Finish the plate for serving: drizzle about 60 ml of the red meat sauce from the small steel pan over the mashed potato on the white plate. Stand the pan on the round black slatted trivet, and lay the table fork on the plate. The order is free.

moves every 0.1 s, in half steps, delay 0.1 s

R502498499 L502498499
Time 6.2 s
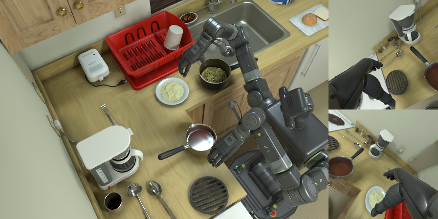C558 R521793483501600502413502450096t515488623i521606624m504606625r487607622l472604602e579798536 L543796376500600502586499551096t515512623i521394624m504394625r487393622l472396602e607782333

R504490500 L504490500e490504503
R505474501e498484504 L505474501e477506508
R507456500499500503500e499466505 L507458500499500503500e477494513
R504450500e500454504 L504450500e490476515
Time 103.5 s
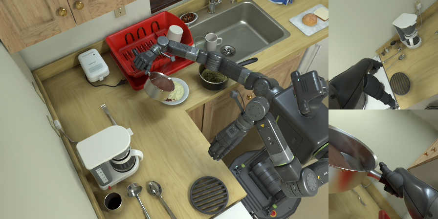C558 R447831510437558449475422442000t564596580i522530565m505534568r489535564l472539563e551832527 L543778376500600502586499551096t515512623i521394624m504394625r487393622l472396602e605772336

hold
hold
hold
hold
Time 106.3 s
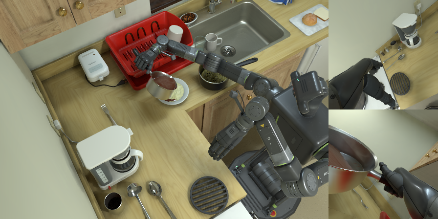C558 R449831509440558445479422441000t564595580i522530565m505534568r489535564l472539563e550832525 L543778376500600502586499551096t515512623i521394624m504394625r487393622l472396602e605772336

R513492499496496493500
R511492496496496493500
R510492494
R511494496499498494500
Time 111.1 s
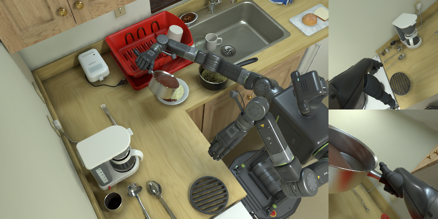C558 R451831509442558442482422440000t564595580i522530565m505534568r489535564l472539563e549831524 L543778376500600502586499551096t515512623i521394624m504394625r487393622l472396602e605772336

hold
hold
hold
hold
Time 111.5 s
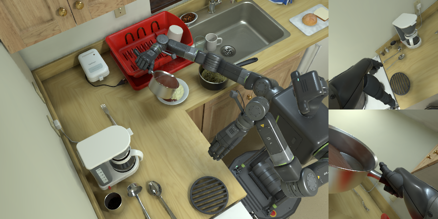C558 R451831509442558442482422440000t564595580i522530565m505534568r489535564l472539563e549831524 L543778376500600502586499551096t515512623i521394624m504394625r487393622l472396602e605772336

hold
hold
hold
hold
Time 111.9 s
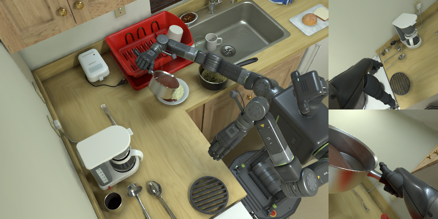C558 R451831509442558442482422440000t564595580i522530565m505534568r489535564l472539563e549831524 L543778376500600502586499551096t515512623i521394624m504394625r487393622l472396602e605772336

hold
hold
hold
hold
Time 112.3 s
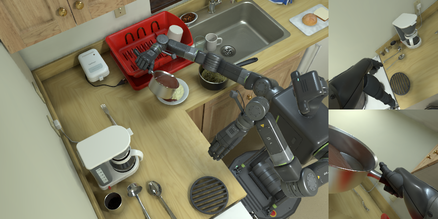C558 R451831509442558442482422440000t564595580i522530565m505534568r489535564l472539563e549831524 L543778376500600502586499551096t515512623i521394624m504394625r487393622l472396602e605772336

hold
hold
hold
hold
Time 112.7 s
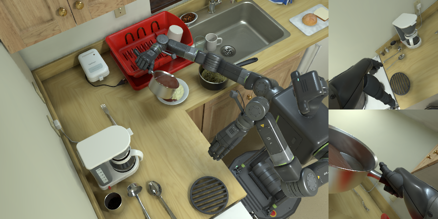C558 R451831509442558442482422440000t564595580i522530565m505534568r489535564l472539563e549831524 L543778376500600502586499551096t515512623i521394624m504394625r487393622l472396602e605772336

hold
hold
hold
hold
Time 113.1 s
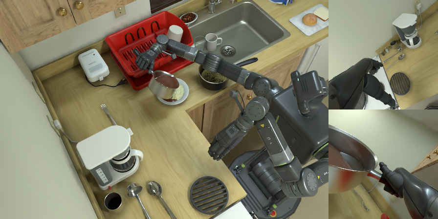C558 R451831509442558442482422440000t564595580i522530565m505534568r489535564l472539563e549831524 L543778376500600502586499551096t515512623i521394624m504394625r487393622l472396602e605772336

hold
hold
hold
hold
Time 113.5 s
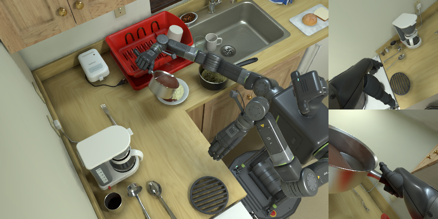C558 R451831509442558442482422440000t564595580i522530565m505534568r489535564l472539563e549831524 L543778376500600502586499551096t515512623i521394624m504394625r487393622l472396602e605772336

hold
hold
hold
hold
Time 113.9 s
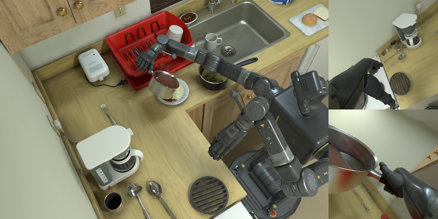C558 R451831509442558442482422440000t564595580i522530565m505534568r489535564l472539563e549831524 L543778376500600502586499551096t515512623i521394624m504394625r487393622l472396602e605772336

hold
hold
hold
hold
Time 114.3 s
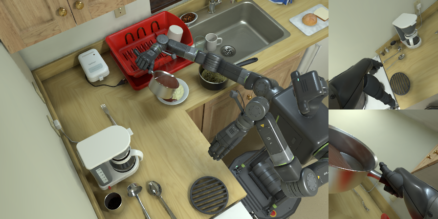C558 R451831509442558442482422440000t564595580i522530565m505534568r489535564l472539563e549831524 L543778376500600502586499551096t515512623i521394624m504394625r487393622l472396602e605772336

hold
hold
hold
hold
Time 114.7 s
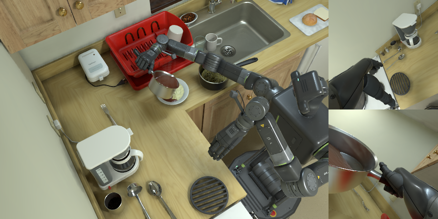C558 R451831509442558442482422440000t564595580i522530565m505534568r489535564l472539563e549831524 L543778376500600502586499551096t515512623i521394624m504394625r487393622l472396602e605772336

hold
hold
hold
hold
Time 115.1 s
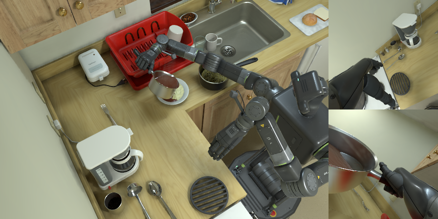C558 R451831509442558442482422440000t564595580i522530565m505534568r489535564l472539563e549831524 L543778376500600502586499551096t515512623i521394624m504394625r487393622l472396602e605772336

hold
hold
hold
hold
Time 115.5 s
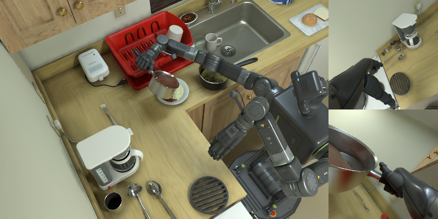C558 R451831509442558442482422440000t564595580i522530565m505534568r489535564l472539563e549831524 L543778376500600502586499551096t515512623i521394624m504394625r487393622l472396602e605772336

hold
hold
hold
hold
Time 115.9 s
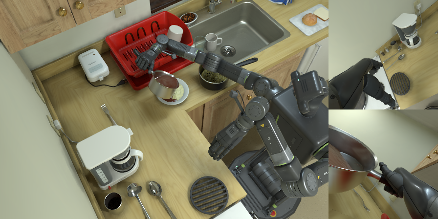C558 R451831509442558442482422440000t564595580i522530565m505534568r489535564l472539563e549831524 L543778376500600502586499551096t515512623i521394624m504394625r487393622l472396602e605772336

hold
hold
hold
hold
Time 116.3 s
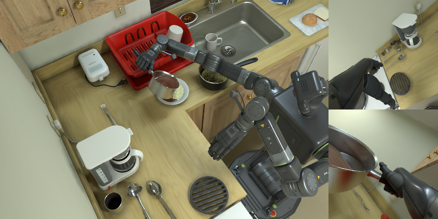C558 R451831509442558442482422440000t564595580i522530565m505534568r489535564l472539563e549831524 L543778376500600502586499551096t515512623i521394624m504394625r487393622l472396602e605772336

hold
hold
hold
hold
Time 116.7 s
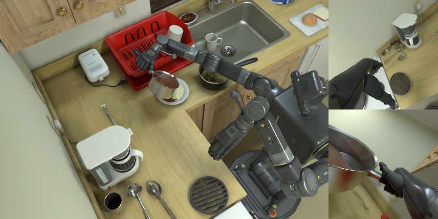C558 R451831509442558442482422440000t564595580i522530565m505534568r489535564l472539563e549831524 L543778376500600502586499551096t515512623i521394624m504394625r487393622l472396602e605772336

hold
hold
hold
hold
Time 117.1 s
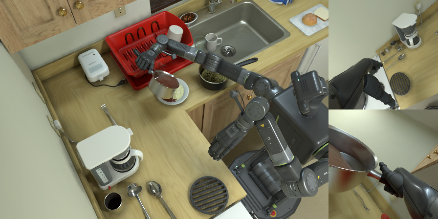C558 R451831509442558442482422440000t564595580i522530565m505534568r489535564l472539563e549831524 L543778376500600502586499551096t515512623i521394624m504394625r487393622l472396602e605772336

hold
hold
hold
hold
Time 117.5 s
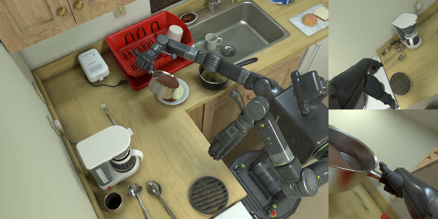C558 R451831509442558442482422440000t564595580i522530565m505534568r489535564l472539563e549831524 L543778376500600502586499551096t515512623i521394624m504394625r487393622l472396602e605772336

hold
hold
hold
hold
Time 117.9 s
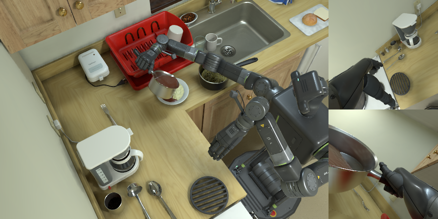C558 R451831509442558442482422440000t564595580i522530565m505534568r489535564l472539563e549831524 L543778376500600502586499551096t515512623i521394624m504394625r487393622l472396602e605772336

hold
hold
hold
hold
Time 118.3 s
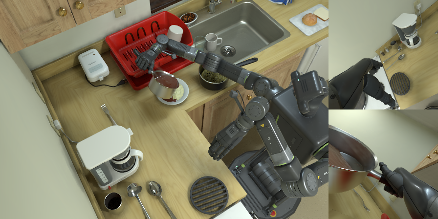C558 R451831509442558442482422440000t564595580i522530565m505534568r489535564l472539563e549831524 L543778376500600502586499551096t515512623i521394624m504394625r487393622l472396602e605772336

hold
hold
hold
hold
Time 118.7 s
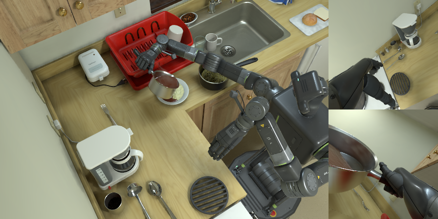C558 R451831509442558442482422440000t564595580i522530565m505534568r489535564l472539563e549831524 L543778376500600502586499551096t515512623i521394624m504394625r487393622l472396602e605772336

hold
hold
hold
hold
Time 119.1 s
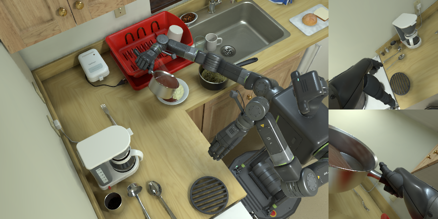C558 R451831509442558442482422440000t564595580i522530565m505534568r489535564l472539563e549831524 L543778376500600502586499551096t515512623i521394624m504394625r487393622l472396602e605772336

hold
hold
hold
hold
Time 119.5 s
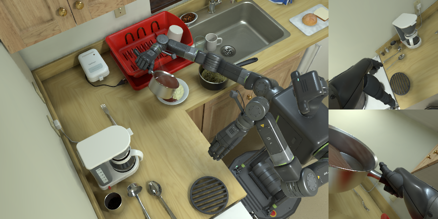C558 R451831509442558442482422440000t564595580i522530565m505534568r489535564l472539563e549831524 L543778376500600502586499551096t515512623i521394624m504394625r487393622l472396602e605772336

hold
hold
hold
hold
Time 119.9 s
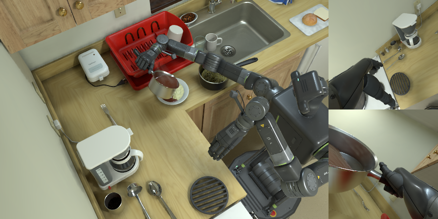C558 R451831509442558442482422440000t564595580i522530565m505534568r489535564l472539563e549831524 L543778376500600502586499551096t515512623i521394624m504394625r487393622l472396602e605772336

R509492499
hold
R511490498497498495500
R512490497
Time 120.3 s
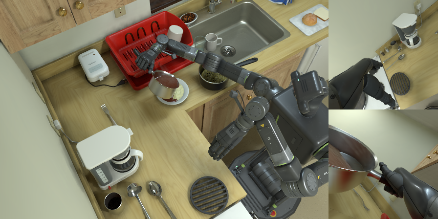C558 R451831509442558442482422440000t564595580i522530565m505534568r489535564l472539563e549831524 L543778376500600502586499551096t515512623i521394624m504394625r487393622l472396602e605772336

R512490497495498496500
R512490497495498496500
R514490497
R514492497497498495500
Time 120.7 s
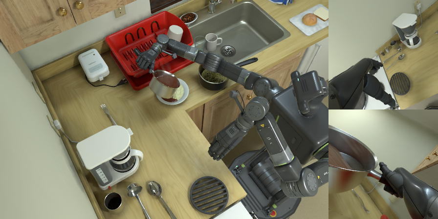C558 R452830509442557441484421440000t564595580i522530565m505534568r489535564l472539563e549831524 L543778376500600502586499551096t515512623i521394624m504394625r487393622l472396602e605772336

R515492498495496496500
R512490497
R512490497
hold
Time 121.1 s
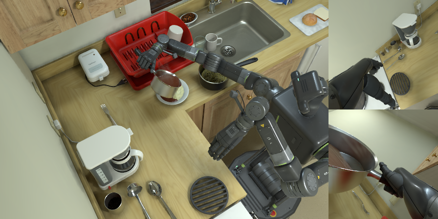C558 R453829509443555439486421441000t564595580i522530565m505534568r489535564l472539563e550832525 L543778376500600501586499551096t515512623i521394624m504394625r487393622l472396602e605772336

R511492498497498495500
hold
R508494498
hold
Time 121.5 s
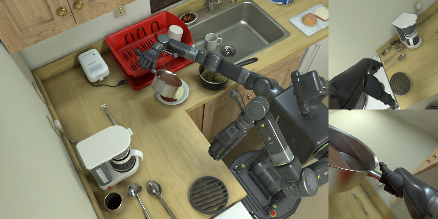C558 R454829509443555439487420441000t564595580i522530565m505534568r489535564l472539563e549832525 L543778376500600502586499551096t515512623i521394624m504394625r487393622l472396602e605772336

hold
hold
hold
hold
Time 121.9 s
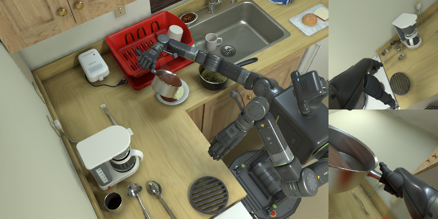C558 R454829509443555439487420441000t564595580i522530565m505534568r489535564l472539563e549832525 L543778376500600502586499551096t515512623i521394624m504394625r487393622l472396602e605772336

hold
hold
hold
hold
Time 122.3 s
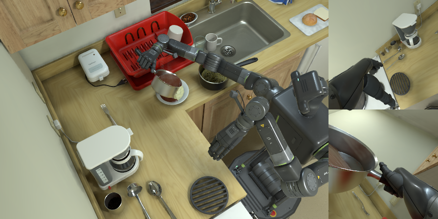C558 R454829509443555439487420441000t564595580i522530565m505534568r489535564l472539563e549832525 L543778376500600502586499551096t515512623i521394624m504394625r487393622l472396602e605772336

hold
hold
hold
hold
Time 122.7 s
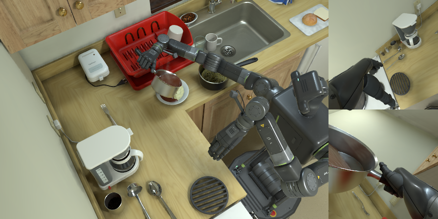C558 R454829509443555439487420441000t564595580i522530565m505534568r489535564l472539563e549832525 L543778376500600502586499551096t515512623i521394624m504394625r487393622l472396602e605772336

hold
hold
hold
hold
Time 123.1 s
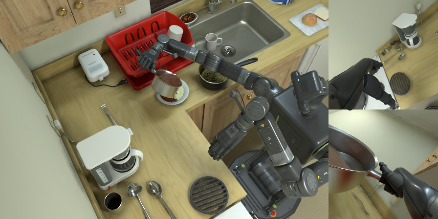C558 R454829509443555439487420441000t564595580i522530565m505534568r489535564l472539563e549832525 L543778376500600502586499551096t515512623i521394624m504394625r487393622l472396602e605772336

hold
hold
hold
hold
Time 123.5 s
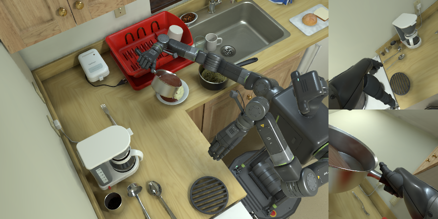C558 R454829509443555439487420441000t564595580i522530565m505534568r489535564l472539563e549832525 L543778376500600502586499551096t515512623i521394624m504394625r487393622l472396602e605772336

hold
hold
hold
hold
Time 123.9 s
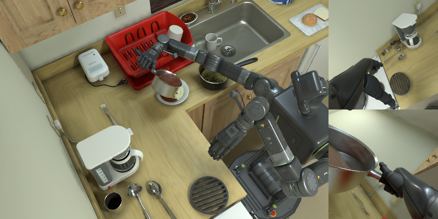C558 R454829509443555439487420441000t564595580i522530565m505534568r489535564l472539563e549832525 L543778376500600502586499551096t515512623i521394624m504394625r487393622l472396602e605772336

hold
hold
hold
hold
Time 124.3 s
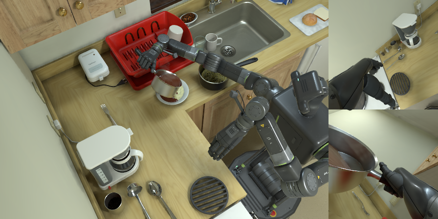C558 R454829509443555439487420441000t564595580i522530565m505534568r489535564l472539563e549832525 L543778376500600502586499551096t515512623i521394624m504394625r487393622l472396602e605772336

hold
hold
hold
hold
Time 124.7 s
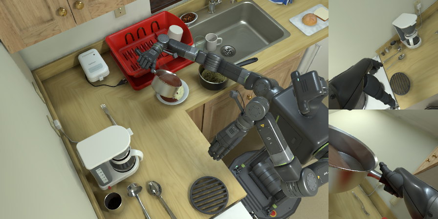C558 R454829509443555439487420441000t564595580i522530565m505534568r489535564l472539563e549832525 L543778376500600502586499551096t515512623i521394624m504394625r487393622l472396602e605772336

hold
hold
hold
hold
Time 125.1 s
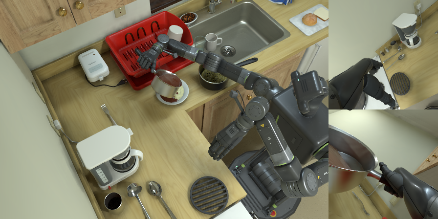C558 R454829509443555439487420441000t564595580i522530565m505534568r489535564l472539563e549832525 L543778376500600502586499551096t515512623i521394624m504394625r487393622l472396602e605772336

hold
hold
hold
hold
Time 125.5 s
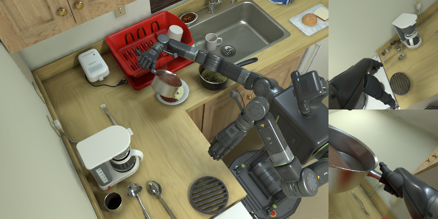C558 R454829509443555439487420441000t564595580i522530565m505534568r489535564l472539563e549832525 L543778376500600502586499551096t515512623i521394624m504394625r487393622l472396602e605772336

hold
hold
hold
hold
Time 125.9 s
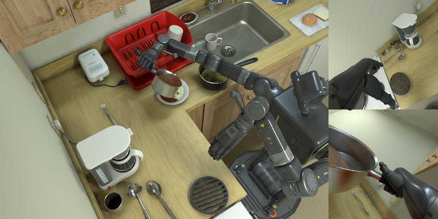C558 R454829509443555439487420441000t564595580i522530565m505534568r489535564l472539563e549832525 L543778376500600502586499551096t515512623i521394624m504394625r487393622l472396602e605772336

hold
hold
hold
hold
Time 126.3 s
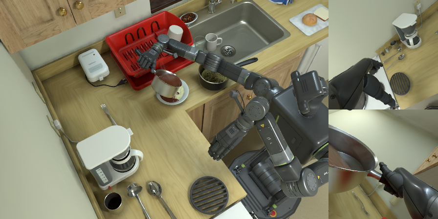C558 R454829509443555439487420441000t564595580i522530565m505534568r489535564l472539563e549832525 L543778376500600502586499551096t515512623i521394624m504394625r487393622l472396602e605772336

hold
hold
hold
hold
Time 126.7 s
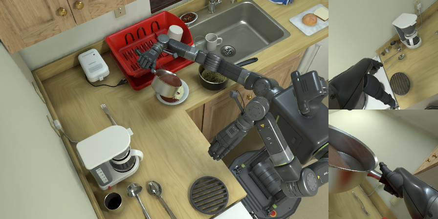C558 R454829509443555439487420441000t564595580i522530565m505534568r489535564l472539563e549832525 L543778376500600502586499551096t515512623i521394624m504394625r487393622l472396602e605772336

hold
hold
hold
hold
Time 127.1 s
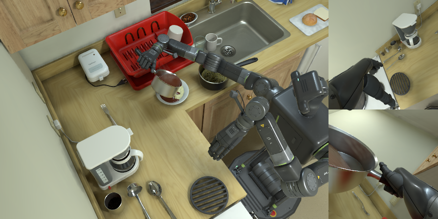C558 R454829509443555439487420441000t564595580i522530565m505534568r489535564l472539563e549832525 L543778376500600502586499551096t515512623i521394624m504394625r487393622l472396602e605772336

hold
hold
hold
hold
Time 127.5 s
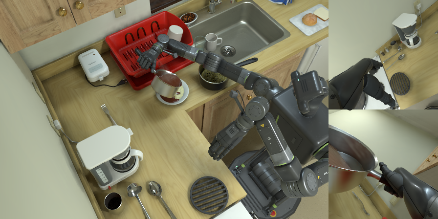C558 R454829509443555439487420441000t564595580i522530565m505534568r489535564l472539563e549832525 L543778376500600502586499551096t515512623i521394624m504394625r487393622l472396602e605772336

hold
hold
hold
hold
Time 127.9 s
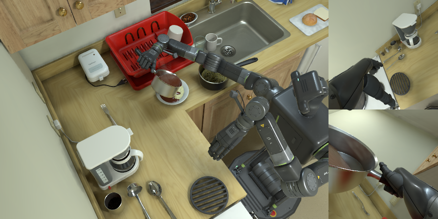C558 R454829509443555439487420441000t564595580i522530565m505534568r489535564l472539563e549832525 L543778376500600502586499551096t515512623i521394624m504394625r487393622l472396602e605772336

hold
hold
hold
hold
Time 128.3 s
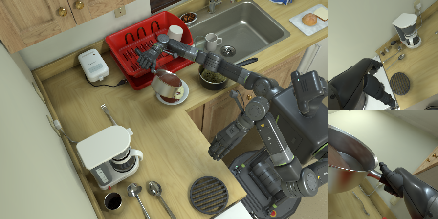C558 R454829509443555439487420441000t564595580i522530565m505534568r489535564l472539563e549832525 L543778376500600502586499551096t515512623i521394624m504394625r487393622l472396602e605772336

hold
hold
hold
hold
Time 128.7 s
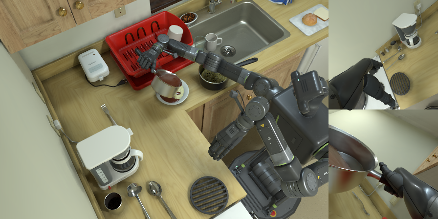C558 R454829509443555439487420441000t564595580i522530565m505534568r489535564l472539563e549832525 L543778376500600502586499551096t515512623i521394624m504394625r487393622l472396602e605772336

hold
hold
hold
hold
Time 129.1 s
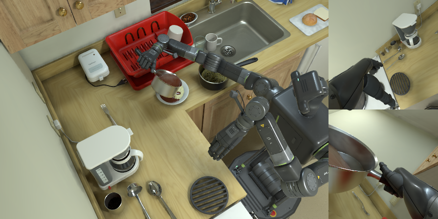C558 R454829509443555439487420441000t564595580i522530565m505534568r489535564l472539563e549832525 L543778376500600502586499551096t515512623i521394624m504394625r487393622l472396602e605772336

hold
hold
hold
hold
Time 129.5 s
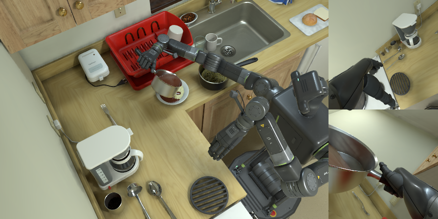C558 R454829509443555439487420441000t564595580i522530565m505534568r489535564l472539563e549832525 L543778376500600502586499551096t515512623i521394624m504394625r487393622l472396602e605772336

hold
hold
hold
hold
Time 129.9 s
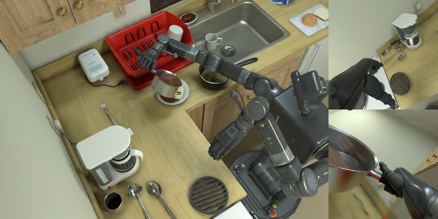C558 R454829509443555439487420441000t564595580i522530565m505534568r489535564l472539563e549832525 L543778376500600502586499551096t515512623i521394624m504394625r487393622l472396602e605772336

hold
hold
hold
hold
